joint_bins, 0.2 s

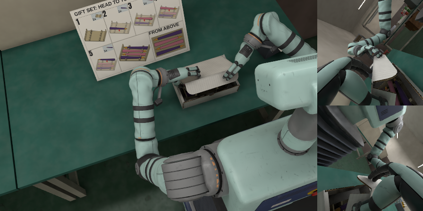R joints 39 33 -23 99 138 -110 -44, 402 -78 126, -2 42 -91, -57 74 35, 62, tips 15 3 105, 17 76 105, 4 79 105. L joints 24 17 -2 109 114 -104 -22, 422 78 130, 6 -51 -86, -2 86 -51, 61, tips 14 -2 104, 17 -76 105, 4 -75 105. Torso joints 250. Base. Camera -75 312 1065, 42 -9 -90, -32 -95 -5

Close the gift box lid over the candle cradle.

130 130 124 143 113 120 133 147 127 128 128 128 128 128 129 127 128 128 130 128 126 130 126 127 145 127 128 128 128 128 128 128 128 128 128 128 128 128
